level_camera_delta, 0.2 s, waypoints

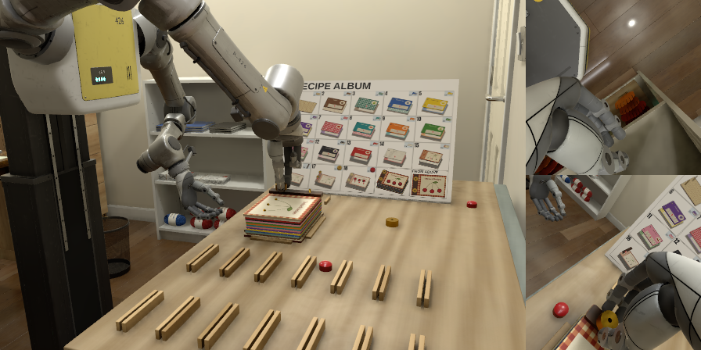R 31 277 995, -1 100 -1, 17 2 99, 15, tips 16 34 134, 25 67 135, 6 64 134, -11 44 66. L -150 446 1364, 87 34 -34, 32 -94 -12, 14, tips 16 -36 134, 25 -66 136, 6 -66 135, -11 -67 131. Base. Camera 1198, -1 25 97, 100 4 0

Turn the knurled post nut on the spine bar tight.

R497499501501555499485t502522492i498490497m500492497r500501497 L500500500500500500499t500500500m500500500 B500500500
